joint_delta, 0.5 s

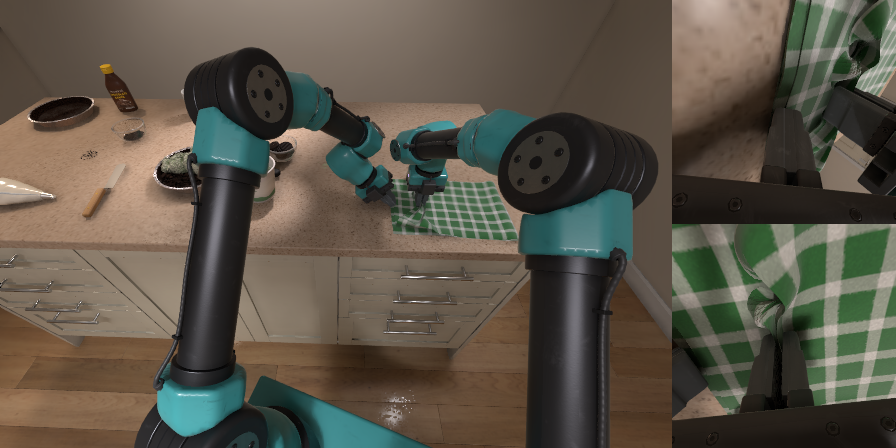R joints -25 54 81 -23 57 23, 693 8 937, 1 -2 -100, 29 -96 2, 3. L joints -7 42 93 39 36 -9, 667 88 932, 21 -67 -71, 21 -68 71, 0. Camera 44 27 1500, 63 23 -74, 35 -94 0

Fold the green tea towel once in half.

R530493501496497473508 L500502500498499500500
